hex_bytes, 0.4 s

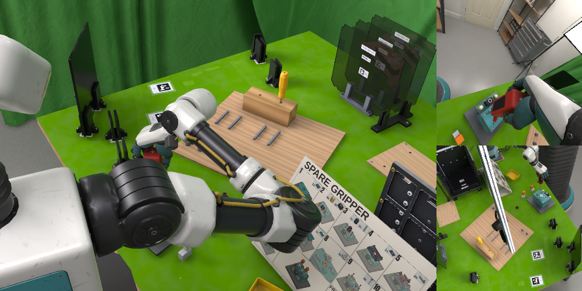R -135 807 845, -1 100 -1, -95 -1 30, 36, tips 7 22 123, 22 70 125, 5 75 126, -13 63 121, -28 67 109. Base. Camera 1088, 2 66 75, 100 -3 0

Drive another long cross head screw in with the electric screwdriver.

80C7F5847800800800C89800800800800800800800800800800800800800800800800800800
